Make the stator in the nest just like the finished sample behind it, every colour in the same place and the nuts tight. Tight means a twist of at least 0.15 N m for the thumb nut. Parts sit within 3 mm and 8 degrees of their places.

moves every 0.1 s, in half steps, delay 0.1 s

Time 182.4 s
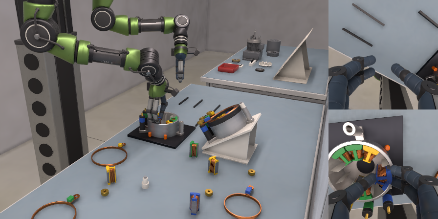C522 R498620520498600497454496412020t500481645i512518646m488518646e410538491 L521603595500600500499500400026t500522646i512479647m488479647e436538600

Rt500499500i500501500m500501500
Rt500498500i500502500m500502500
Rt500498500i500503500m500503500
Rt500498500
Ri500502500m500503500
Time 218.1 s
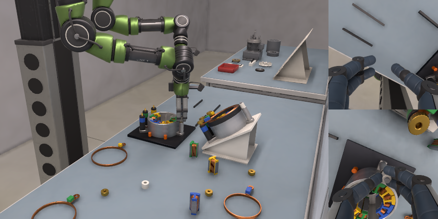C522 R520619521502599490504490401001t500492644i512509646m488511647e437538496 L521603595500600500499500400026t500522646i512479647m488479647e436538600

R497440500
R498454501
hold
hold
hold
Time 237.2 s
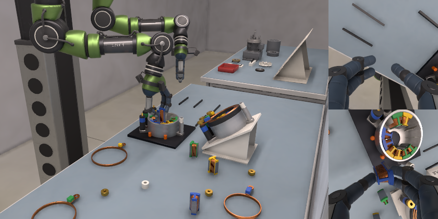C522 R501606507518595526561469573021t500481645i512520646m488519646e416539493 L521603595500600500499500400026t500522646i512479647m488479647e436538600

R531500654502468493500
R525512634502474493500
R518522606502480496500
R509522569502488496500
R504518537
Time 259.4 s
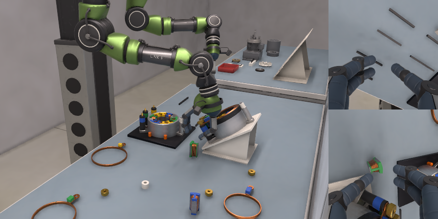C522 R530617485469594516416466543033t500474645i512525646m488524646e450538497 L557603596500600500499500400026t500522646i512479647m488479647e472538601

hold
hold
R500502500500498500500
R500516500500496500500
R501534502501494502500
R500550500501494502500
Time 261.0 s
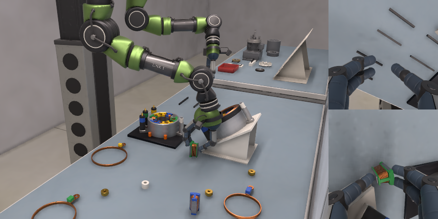C522 R531629485469594514415466539028t500477645i512522646m488522647e454539497 L557603596500600500499500400026t500522646i512479647m488479647e472538601

Rt500499500i500496500m500501500
Rt500503499i500498499m500497499
Rt500512496i500492497m500491497
Rt500520492i500487495m500485495
Rt500520492i500485495m500484495
Rt500519492i500485495m500484494
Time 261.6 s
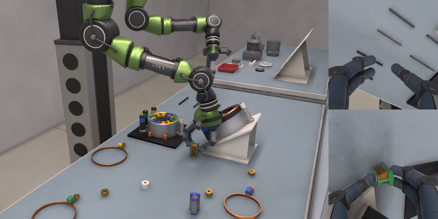C522 R531629485469594514415466539023t500480644i512520646m488519646e454539497 L557603596500600500499500400026t500522646i512479647m488479647e472538601

hold
hold
R497494500
R499488498
R497474500
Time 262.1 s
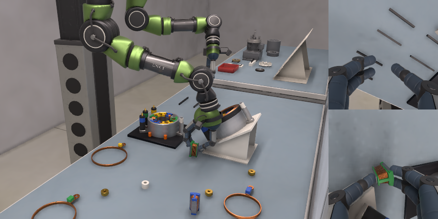C522 R531629485469594514415466539022t500480644i512519646m488519646e454539497 L557603596500600500499500400026t500522646i512479647m488479647e472538601

R497462502
R485446510497498502500
R469436522495496504500
R448428544492492506500
R432424569492486509500
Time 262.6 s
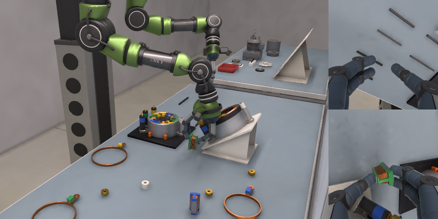C522 R529621486468594513415466539022t500480644i512519646m488519646e450538497 L557603596500600500499500400026t500522646i512479647m488479647e472538601

R423430592492478509500
R416440610495472507500
R411454619500466503500
R406466623503462500500
R401482620509458498500
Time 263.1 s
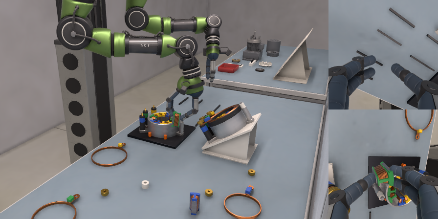C522 R514608504463593502411464527022t500480644i512519646m488519646e435535490 L557603596500600500499500400026t500522646i512479647m488479647e472538601

R402494611512458496500
R413510593513464497500
R429522572512472498500
R455524546
R474520526506492501500
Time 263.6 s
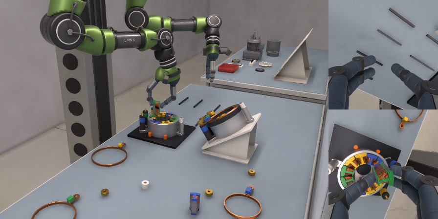C522 R496607525466594497406466501022t500480644i512519646m488519646e433532473 L557603596500600500499500400026t500522646i512479647m488479647e472538601

R489514512
hold
hold
hold
hold
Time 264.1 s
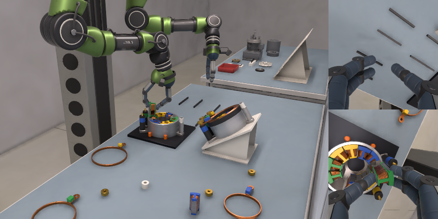C522 R493610528466594498406466496022t500480644i512519646m488519646e434532471 L557603596500600500499500400026t500522646i512479647m488479647e472538601

R500500500500498497500
R498504501501498492500
R498508501501498489500
R497512502
R498514501
R498514501499500498500
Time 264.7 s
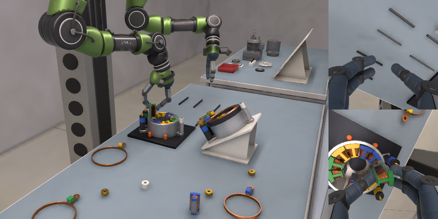C522 R493611528470595499405470495022t500480644i512519646m488519646e434531469 L557603596500600500499500400026t500522646i512479647m488479647e472538601

R500514500
R500512500
R500514500
R498514501
R497514500
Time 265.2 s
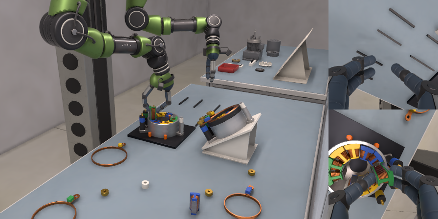C522 R493614528471596498405471496022t500480644i512519646m488519646e435532469 L557603596500600500499500400026t500522646i512479647m488479647e472538601

R498512501
R498514501
R498514501
R500514500
R500514500
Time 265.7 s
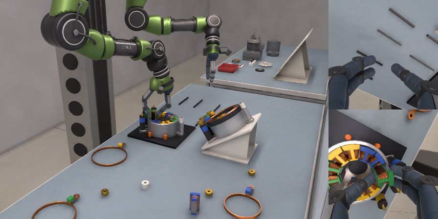C522 R493617528471596498405471495022t500480644i512519646m488519646e436532470 L557603596500600500499500400026t500522646i512479647m488479647e472538601

R500514500
R498514501
R498512501
R497510500
hold
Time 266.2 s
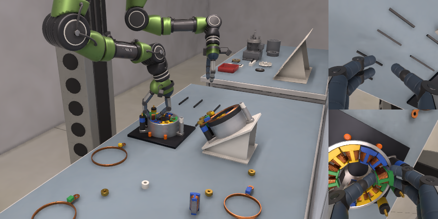C522 R493620529471596498405471495022t500480644i512519646m488519646e436532471 L557603596500600500499500400026t500522646i512479647m488479647e472538601

hold
R500500500
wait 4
R498500501t500511496i500492497m500491497
Rt500501500i500499500m500499500
Rt500499500i500501500m500501500
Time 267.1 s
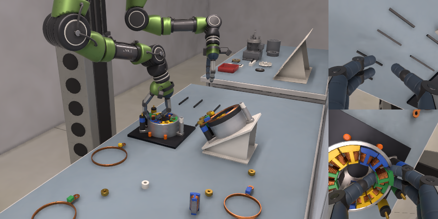C522 R493622528471596498405471496022t500479644i512519646m488519646e437532471 L557603596500600500499500400026t500522646i512479647m488479647e472538601

Rt500499500i500502500m500502500
hold
hold
hold
R499496498
R499490498
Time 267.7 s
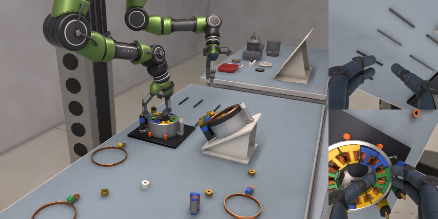C522 R493621529471596498405471496026t500478645i512521646m488521646e437532471 L557603596500600500499500400026t500522646i512479647m488479647e472538601

R499482498
R505474491497506500500t500498500i500502500m500503500
R518466478496516501500i500503500
R537462453491532502500t500497501i500503501
R557466424487548503500m500502501
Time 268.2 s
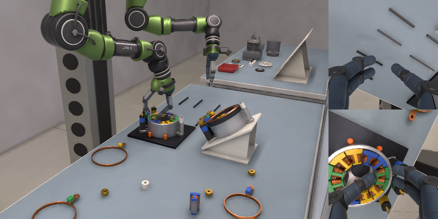C522 R495617526470596498404470501030t500476645i512523646m488523646e435532471 L557603596500600500499500400026t500522646i512479647m488479647e472538601

R573476396484562505500
R581490377481572508500t500499500m500501500
R580502362481576508500
R575510353482576507500
R564512346488574504500
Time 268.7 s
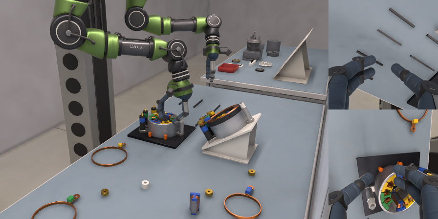C522 R510614504466594503417469546033t500474645i512525647m488525646e433534486 L557603596500600500499500400026t500522646i512479647m488479647e472538601

R552512338492572499500
R540510335495570497500
R530508333497570492500
R523504330498568491500
R519502331500566490500
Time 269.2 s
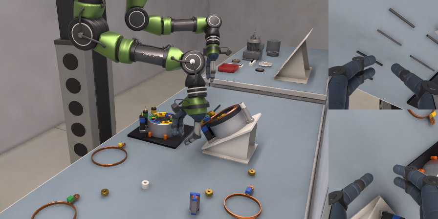C522 R520616472472594517450470581033t500474645i512525647m488525646e445538499 L557603596500600500499500400026t500522646i512479647m488479647e472538601

R515500329503564490500
R512500329504562489500
R509498329504562489500
R506498331506560488500
R502498342506556488500
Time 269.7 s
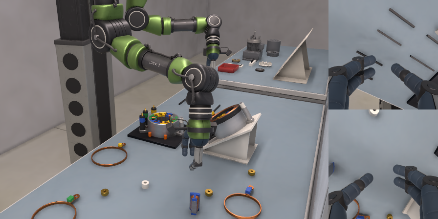C522 R524616438490595530489469594033t500474645i512525647m488525646e462539494 L557603596500600500499500400026t500522646i512479647m488479647e472538601

R500502362504548489500
R498504394504536492500
R498506433501524494500
R498506466
R497504487
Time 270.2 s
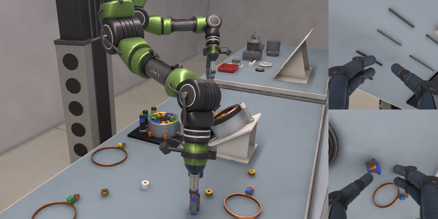C522 R525617414505594535513465593033t500474645i512525647m488525646e473537479 L557603596500600500499500400026t500522646i512479647m488479647e472538601

hold
hold
hold
R500514500
R501532502498500501500
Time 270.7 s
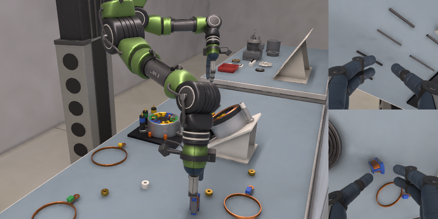C522 R525618413506594534515466593033t500474645i512525647m488525646e474536477 L557603596500600500499500400026t500522646i512479647m488479647e472538601

R501548502
R500554503
R498546501
R498532501
hold
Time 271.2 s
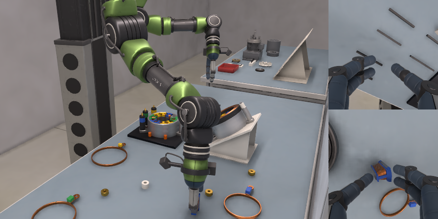C522 R525627413505594534515466593033t500474645i512525647m488525646e476535475 L557603596500600500499500400026t500522646i512479647m488479647e472538601

hold
hold
Rt500504500i500495500m500496500
hold
Rt500505500i500495500m500495500
Rt500505500i500499500m500495500
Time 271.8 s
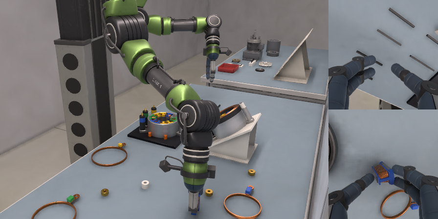C522 R525629413505594533515466593028t500477645i512522647m488522646e477535474 L557603596500600500499500400026t500522646i512479647m488479647e472538601

Rt500500501i500499499m500500501
Rt500507497i500492497m500495498
Rt500515493i500486495m500488495
Rt500521491i500482494m500483494
Rm500485495
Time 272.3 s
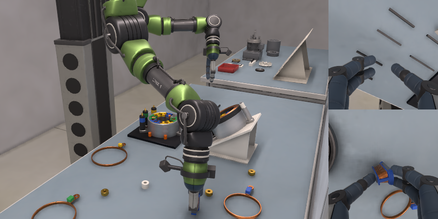C522 R525629413505594533515466593023t500480645i512520646m488520646e477535474 L557603596500600500499500400026t500522646i512479647m488479647e472538601

hold
hold
hold
R498494501
R498488501
R498474501
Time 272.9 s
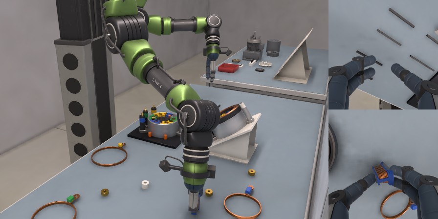C522 R525629413505594533515466593022t500480644i512519646m488519646e477535474 L557603596500600500499500400026t500522646i512479647m488479647e472538601

R499462506500502500500
R499454524501504502500
R500450548502510503500
R502452586504518505500
R501456617502524506500
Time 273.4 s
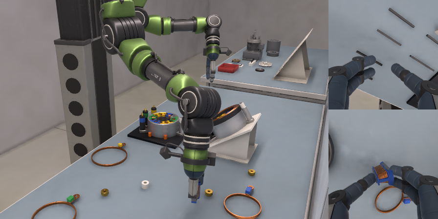C522 R525621418505594534518466592022t500480644i512519646m488519646e474536478 L557603596500600500499500400026t500522646i512479647m488479647e472538601

R499462644503528508500
R497464656502532509500
R495464660503532508500
R493462661502532506500
R492462660502532506500
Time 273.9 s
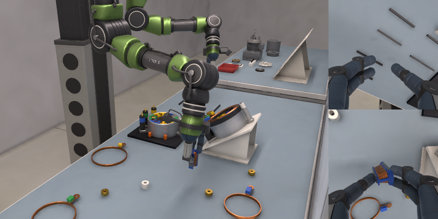C522 R525613447508594533539467586022t500480644i512519646m488519646e462539494 L557603596500600500499500400026t500522646i512479647m488479647e472538601

R489462660502532506500
R489462660502530503500
R486462659502528503500
R486464659503528500500
R485468661503528500500
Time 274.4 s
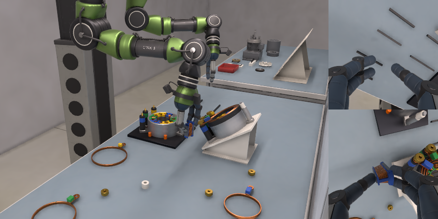C522 R524606480512595530557468576022t500480644i512519646m488519646e446538500 L557603596500600500499500400026t500522646i512479647m488479647e472538601

R482474660502526496500
R478480656502526493500
R468488649501526492500
R460496639500528490500
R454508629498528491500
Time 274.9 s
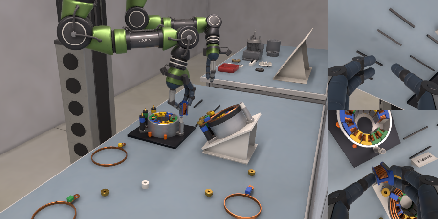C522 R520601512521594526569467564022t500480644i512519646m488519646e437536492 L557603596500600500499500400026t500522646i512479647m488479647e472538601

R453522617498528494500
R456536596498524497500
R465544574499520498500
R476538547
R487528526
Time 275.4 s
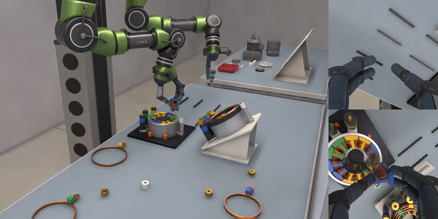C522 R512607532529594518578466552022t500480644i512519646m488519646e440536481 L557603596500600500499500400026t500522646i512479647m488479647e472538601

R493516511501504502500
hold
hold
hold
hold
R500500500500500503500
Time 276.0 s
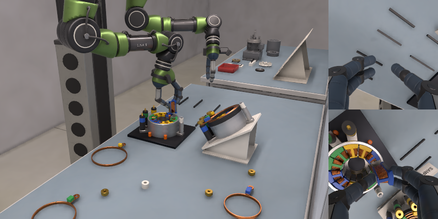C522 R511610534529594518580466550022t500480644i512519646m488519646e442536481 L557603596500600500499500400026t500522646i512479647m488479647e472538601

R500504500499500508500
R503508500499500511500
R500512500
R500514500
R500514500
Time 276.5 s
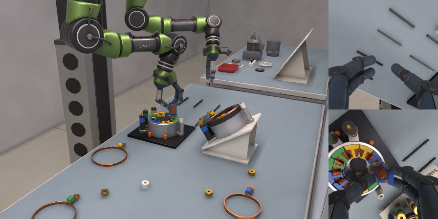C522 R511611534524595518581470550022t500480644i512519646m488519646e443537483 L557603596500600500499500400026t500522646i512479647m488479647e472538601

R499514498
R497512500
R497514500i500485495
R498514501
R500514500
